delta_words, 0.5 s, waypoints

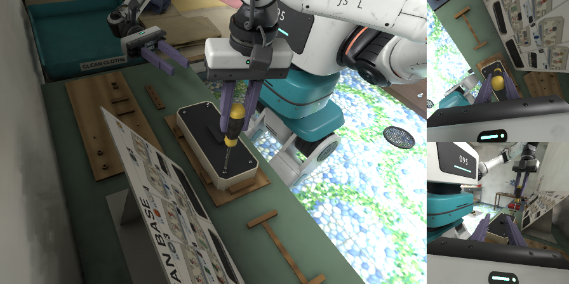R -59 439 668, 74 7 -67, -67 0 -74, 44. L 74 375 391, 0 100 0, -99 0 -16, 29. Base. Camera 583, 7 74 67, 100 -9 0

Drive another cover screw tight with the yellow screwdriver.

R right 0 close 1 L right 1 down 4 cw 33 close 28 B500500500
